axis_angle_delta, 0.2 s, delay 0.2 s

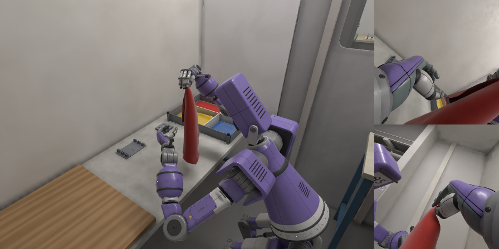R 495 -5 1322, -36 80 -49, -10 49 87, 0, tips 15 43 123, 21 54 125, 4 50 125, -13 48 121. L 539 79 1109, 15 -99 3, -99 -15 0, 35, tips 15 -22 125, 21 -72 126, 4 -72 125, -12 -73 122. Base. Camera -150 844 1760, 52 -68 -52, -80 -60 -2

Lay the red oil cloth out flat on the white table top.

right position: 0.0 0.0 0.0; thumb: 0.2 1.5 -0.6; index: -0.1 -1.0 -0.4; middle: 0.1 -0.5 -0.3
left position: -0.7 -1.8 1.4; rotation: -0.01 0.02 1.00 4.2; gripper: 3.5; thumb: 0.0 0.0 0.0; middle: 0.0 0.0 0.0; ring: 0.0 0.0 0.0
base: 0.0 0.0 0.0
